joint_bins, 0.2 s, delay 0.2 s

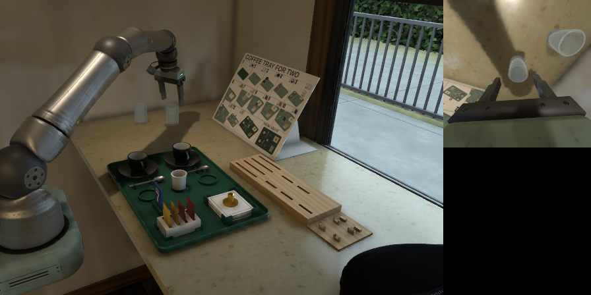R joints -30 54 21 47 -20 72 18, 606 449 108, 14 8 -99, -48 87 0, 72. Torso joints 522. Base. Camera 39 -835 566, 48 77 -43, 86 -51 3

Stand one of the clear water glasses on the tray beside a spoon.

128 128 128 128 128 128 128 167 128 128 128 128
